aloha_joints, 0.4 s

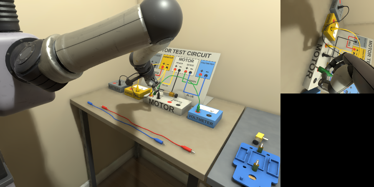R joints 135 56 33 125 53 47 -155, 496 -201 117, 30 -51 -81, 71 68 -17, 3, tips 15 27 90, 16 47 91, 6 38 53, -8 37 46. Torso joints 733. Base. Camera -87 -581 404, 71 58 -39, 64 -77 1
[2.362, 0.976, 0.577, 2.187, 0.924, 0.820, -2.708, 0.03, 0.015, 0.027, 0.090, 0.016, 0.047, 0.091, 0.006, 0.038, 0.053, -0.008, 0.037, 0.046, 0.733, 0.000, 0.000, 0.000]

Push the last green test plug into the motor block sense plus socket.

[2.200, 1.030, 0.616, 2.103, 0.389, 0.723, -2.619, 0.00, 0.016, 0.033, 0.087, 0.017, 0.042, 0.088, 0.006, 0.038, 0.053, -0.008, 0.037, 0.046, 0.733, 0.000, 0.000, 0.000]
